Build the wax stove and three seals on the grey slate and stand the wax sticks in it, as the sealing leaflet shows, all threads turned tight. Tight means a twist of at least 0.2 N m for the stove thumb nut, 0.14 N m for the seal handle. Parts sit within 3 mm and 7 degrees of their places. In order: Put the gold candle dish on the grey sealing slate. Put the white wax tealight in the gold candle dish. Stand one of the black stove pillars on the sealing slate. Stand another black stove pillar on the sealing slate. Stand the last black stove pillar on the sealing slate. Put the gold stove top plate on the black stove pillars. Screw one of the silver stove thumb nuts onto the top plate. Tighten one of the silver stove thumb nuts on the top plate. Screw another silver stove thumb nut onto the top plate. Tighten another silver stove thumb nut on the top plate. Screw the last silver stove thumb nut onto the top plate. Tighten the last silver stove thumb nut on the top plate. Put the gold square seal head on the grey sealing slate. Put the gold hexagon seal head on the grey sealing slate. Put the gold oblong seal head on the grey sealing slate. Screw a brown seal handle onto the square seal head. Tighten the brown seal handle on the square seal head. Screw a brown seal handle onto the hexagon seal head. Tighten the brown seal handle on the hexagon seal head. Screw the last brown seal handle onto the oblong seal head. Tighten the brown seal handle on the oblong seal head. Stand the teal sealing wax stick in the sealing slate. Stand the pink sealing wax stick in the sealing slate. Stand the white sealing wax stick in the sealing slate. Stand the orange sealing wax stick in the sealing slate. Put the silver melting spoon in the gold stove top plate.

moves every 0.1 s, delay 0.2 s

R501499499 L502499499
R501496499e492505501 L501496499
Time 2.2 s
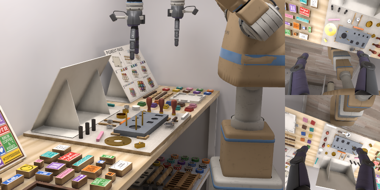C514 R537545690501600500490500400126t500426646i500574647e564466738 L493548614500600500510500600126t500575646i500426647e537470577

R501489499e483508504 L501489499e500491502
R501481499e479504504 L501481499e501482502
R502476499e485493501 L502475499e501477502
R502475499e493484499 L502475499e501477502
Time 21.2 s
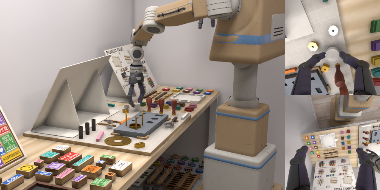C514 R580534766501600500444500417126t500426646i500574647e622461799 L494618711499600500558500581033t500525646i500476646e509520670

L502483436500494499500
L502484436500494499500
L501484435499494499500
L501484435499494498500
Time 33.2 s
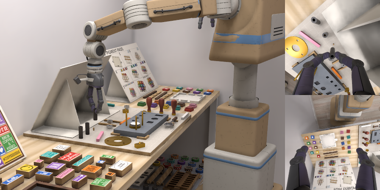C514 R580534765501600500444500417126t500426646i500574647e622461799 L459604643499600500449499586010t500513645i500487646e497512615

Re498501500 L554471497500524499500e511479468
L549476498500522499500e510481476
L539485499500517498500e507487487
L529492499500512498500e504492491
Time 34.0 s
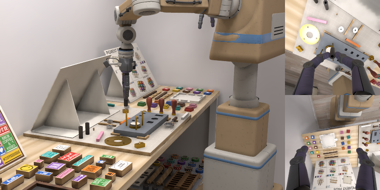C514 R580534765501600500444500417126t500426646i500574647e622461799 L485595642500600500487500599010t500513645i500487646e503502597

L501502501
hold
hold
L502498500
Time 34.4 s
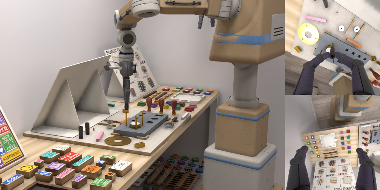C514 R580534765501600500444500417126t500426646i500574647e622461799 L485596642500600500487500599010t500513645i500487646e503503597

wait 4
L501498500
L500498500
hold
hold
hold
L502500502498500500500
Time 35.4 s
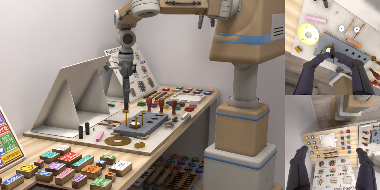C514 R580534765501600500444500417126t500426646i500574647e622461799 L485596642500600500487500599010t500513645i500487646e503503597

L502502503497500500500
L502503503
L501503501499500500500
L501504500
L502504500
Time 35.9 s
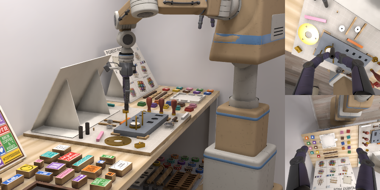C514 R580534766501600500444500417126t500426646i500574647e622461799 L485598643500600498487502599010t500513645i500487646e501504600

L502504500
L501503500
L501502500
L502501500
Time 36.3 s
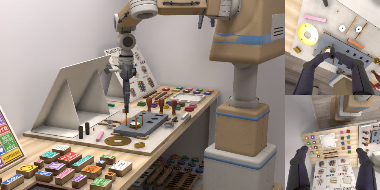C514 R580534765501600500444500417126t500426646i500574647e622461799 L485600642501600497487503599010t500513645i500487646e501505601

L502500500
hold
hold
L502504500
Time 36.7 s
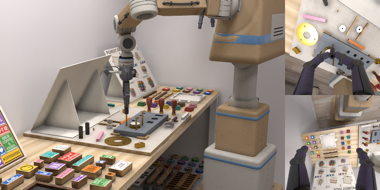C514 R580534765501600500444500417126t500426646i500574647e622461799 L485601642501600497487503599010t500513645i500487646e501505601

L502510500
L501517500
L501521501
L501520501
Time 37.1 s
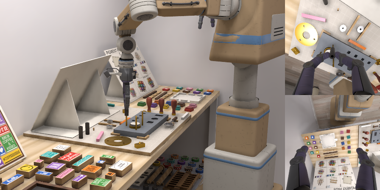C514 R580534765501600500444500417126t500426646i500574647e622461799 L485605642501600497487503599010t500513645i500487646e501507602

L502515500
L502509500
L501504500
L501501501
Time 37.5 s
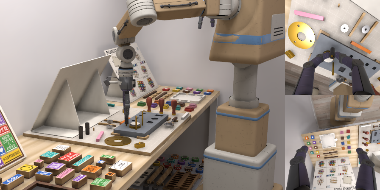C514 R580534765501600500444500417126t500426646i500574647e622461799 L485613642501600497487503599010t500513645i500487646e500511604

hold
hold
hold
L501498500500502500500t500493497i500512495
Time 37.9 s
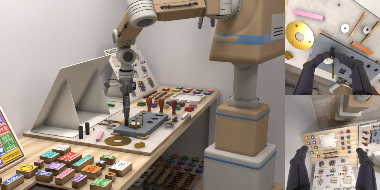C514 R580534765501600500444500417126t500426646i500574647e622461799 L485613643501600497487503599010t500513645i500487646e500511604

Lt500498499i500504499
L502498500500502500500t500501500i500499500
L502496500t500503500i500497500
L501490500500500500500t500505500i500495500
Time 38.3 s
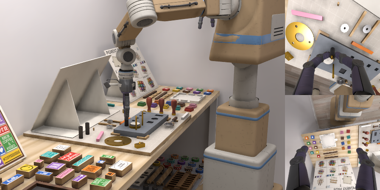C514 R580534765501600500444500417126t500426646i500574647e622461799 L485613643501600497489503599012t500514645i500486646e500511604

L501483500500498500500t500507500i500493500
L500479500
L497480499500498501500i500497500
L484485495500496500500
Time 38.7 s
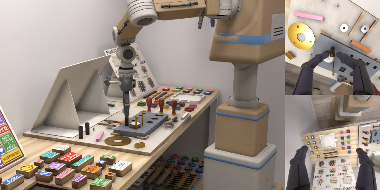C514 R580534765501600500444500417126t500426646i500574647e622461799 L485609643501600498488502599023t500520646i500481646e501509602

L470490491500493500500
L455496487501490500500
L446501484501489501500
L444503483501489501500
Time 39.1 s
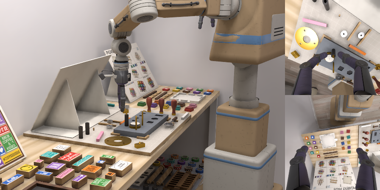C514 R580534765501600500444500417126t500426646i500574647e622461799 L473604639501600498479502598027t500522646i500479646e500507603

L449504484501490501500
L460506487500491501500
L472508491500494502500
L485510496500497502500
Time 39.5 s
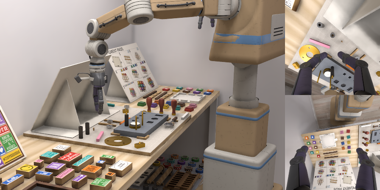C514 R580534765501600500444500417126t500426646i500574647e622461799 L452607633502600500465500594027t500522646i500479646e497511616

L495512498
L500510500
L501506500
L502502500
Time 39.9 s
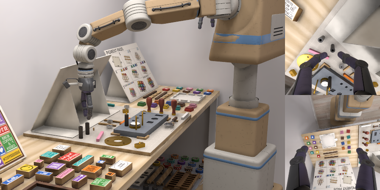C514 R580534765501600500444500417126t500426646i500574647e622461799 L447612632501600501462500593027t500522646i500479646e496517624

hold
hold
hold
hold
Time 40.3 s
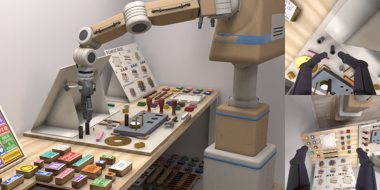C514 R580534765501600500444500417126t500426646i500574647e622461799 L447613632500600500462500593027t500522646i500479646e496517624

hold
L503498501
hold
L503498500
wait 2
L503502500
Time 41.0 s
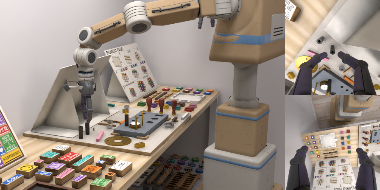C514 R580534765501600500444500417126t500426646i500574647e622461799 L447613632500600500462500593027t500522646i500479646e496517624

L503507501
L503510501
L503509500
L503507500
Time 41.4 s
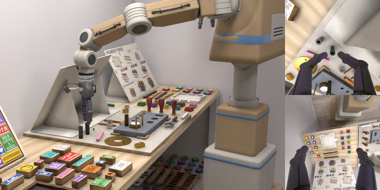C514 R580534765501600500444500417126t500426646i500574647e622461799 L447616632500600500462500593027t500522646i500479646e497520625

L503504500
hold
hold
hold
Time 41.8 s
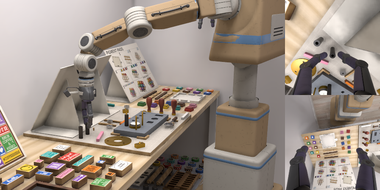C514 R580534765501600500444500417126t500426646i500574647e622461799 L447619632500600500462500593027t500522646i500479646e497522627

Lt500496500i500504500
hold
Li500504500
Lt500496500i500505500
hold
Lt500496500i500504500
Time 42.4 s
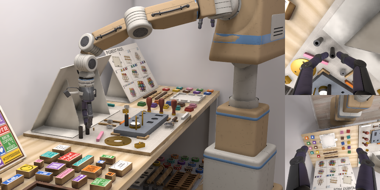C514 R580534765501600500444500417126t500426646i500574647e622461799 L447619632500600500462500593016t500517646i500484646e497522627

Lt500496500i500505500
Lt500498499i500504498
Lt500495498i500510496
Lt500491496i500516493
L502497500t500490496i500515494
L502490500t500489496i500515494
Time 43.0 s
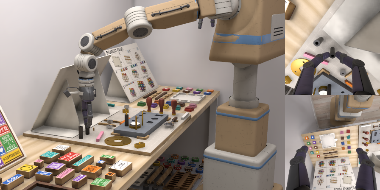C514 R580534765501600500444500417126t500426646i500574647e622461799 L447618632500600500462500593012t500515646i500487646e497522627

L503482501
L503476500t500491496i500512495
L506473500t500495498i500507497
L516474499500504500500t500496499i500506498
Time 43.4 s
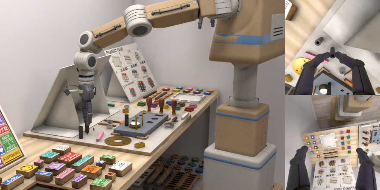C514 R580534765501600500444500417126t500426646i500574647e622461799 L447613632500600500462500593011t500514645i500487646e496517623

L528476499500508500500i500507498
L544476497500513499500t500494498i500509497
Re498501500 L555475497500517499500t500493497i500511496e516479453
L561475497500519499500t500491496i500512495
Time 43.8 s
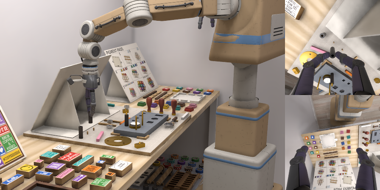C514 R580534765501600500444500417126t500426646i500574647e622461799 L457604631499600500472500596012t500515646i500487646e499508607

L563476497500519499500i500514494
L559479497500519498500t500490496i500515494
L553483497500517498500
L543489498500513498500
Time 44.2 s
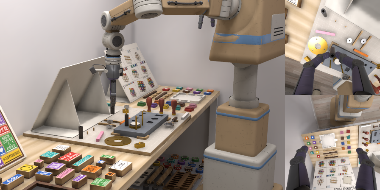C514 R580534765501600500444500417126t500426646i500574647e622461799 L481594630499600500498500600011t500514645i500487646e508503589

L531496499500509498500
L518504499500505498500
L510510500500503499500t500492497i500512495
L504510500500501499500t500495498i500508497
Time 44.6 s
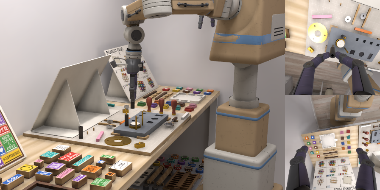C514 R580534765501600500444500417126t500426646i500574647e622461799 L494593629500600500513500599010t500514645i500487646e512504583

L502507500t500496499i500506498
hold
hold
hold
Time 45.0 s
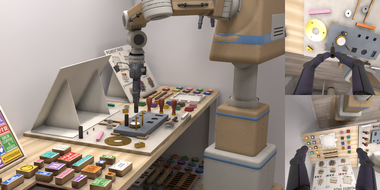C514 R580534765501600500444500417126t500426646i500574647e622461799 L495596629501600500514500599012t500515646i500487646e512505584

hold
hold
L500499501
hold
hold
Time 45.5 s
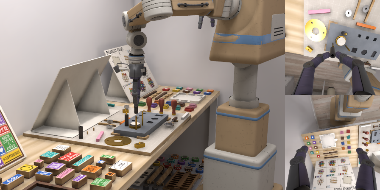C514 R580534765501600500444500417126t500426646i500574647e622461799 L495596629501600500514499599012t500515646i500487646e512505584

hold
L503499500500500501500
L503500501
L503502501
L502503501
